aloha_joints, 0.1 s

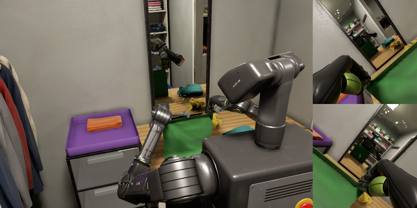R joints 54 33 -44 109 20 -67 42, 612 -117 1045, 52 11 -85, 83 18 53, 0, tips 15 41 125, 23 52 126, 4 50 126, -12 47 122, -28 49 109. L joints 45 23 -29 110 16 -72 28, 610 120 1045, 52 -11 -85, -83 17 -53, 0, tips 15 -44 123, 22 -53 126, 4 -51 125, -13 -47 122, -27 -49 109. Torso joints 408. Base. Camera -411 350 1580, 90 -17 -40, -21 -98 -6
[0.784, 0.397, -0.513, 1.911, 0.281, -1.249, 0.488, 0.00, 0.015, -0.044, 0.123, 0.022, -0.053, 0.126, 0.004, -0.051, 0.125, -0.013, -0.047, 0.122, -0.027, -0.049, 0.109, 0.947, 0.573, -0.773, 1.900, 0.353, -1.167, 0.727, 0.00, 0.015, 0.041, 0.125, 0.023, 0.052, 0.126, 0.004, 0.050, 0.126, -0.012, 0.047, 0.122, -0.028, 0.049, 0.109, 0.408, 0.000, 0.000, 0.000]

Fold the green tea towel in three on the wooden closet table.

[0.780, 0.367, -0.535, 1.755, 0.259, -1.113, 0.458, 0.00, 0.020, -0.073, 0.107, 0.019, -0.031, 0.116, 0.005, -0.042, 0.121, -0.013, -0.048, 0.122, -0.027, -0.049, 0.109, 0.926, 0.530, -0.791, 1.752, 0.318, -1.039, 0.701, 0.00, 0.017, 0.062, 0.117, 0.020, 0.040, 0.122, 0.005, 0.044, 0.123, -0.012, 0.046, 0.122, -0.028, 0.049, 0.109, 0.408, 0.000, 0.000, 0.000]
